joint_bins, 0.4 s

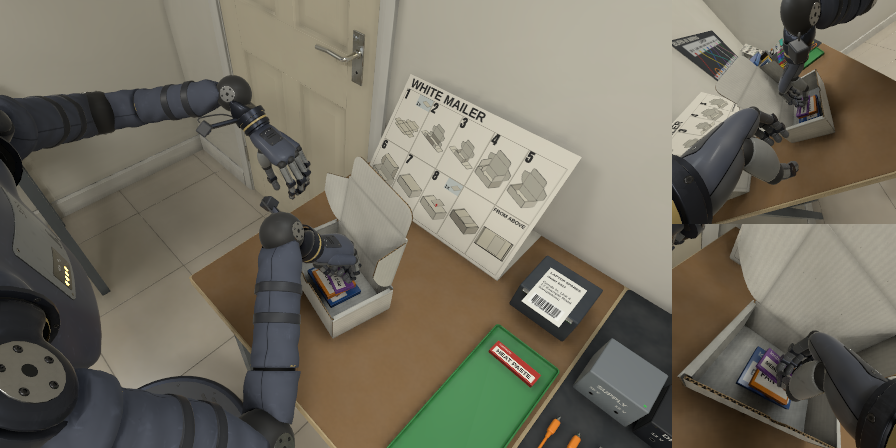R joints 31 14 -48 105 3 -92 52, 526 -49 849, 1 -1 -100, 100 -6 1, 0, tips 15 42 120, 21 54 123, 4 57 123, -12 61 121, -27 59 109. L joints 45 47 -46 99 93 -62 -40, 524 143 934, 6 -20 -98, -28 94 -21, 40, tips 15 -19 125, 21 -74 125, 4 -74 125, -13 -75 122, -27 -77 109. Torso joints 704. Base. Camera 245 -478 1569, 37 55 -75, 84 -55 1

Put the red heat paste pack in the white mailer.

132 135 140 165 139 93 121 69 128 112 132 128 141 130 128 138 130 128 136 128 128 136 128 128 128 128 129 127 128 129 105 128 128 128 128 128 128 128 128 128 128 128 128 128 128 128 128 128 128 128
